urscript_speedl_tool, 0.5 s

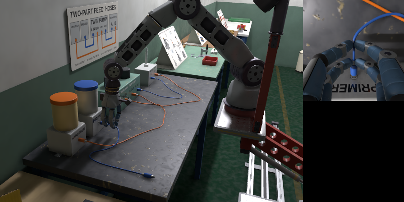R -156 597 1125, -5 100 1, -33 0 -94, 1, tips 18 -8 148, 18 9 148, -18 10 147, -18 -10 147. Base. Camera 654, 1 39 92, 100 -4 0

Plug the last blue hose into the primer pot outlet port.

speedl(in_tool([-0.005, 0.000, 0.000, 0.00, 0.00, 0.00]), a=5)
rq_move(255)
set_thumb([0.000, 0.009, -0.005])
set_index([0.000, -0.014, -0.010])
set_middle([0.000, -0.015, -0.007])
set_ring([0.000, 0.015, -0.008])
set_base([0.000, 0.000, 0.000])
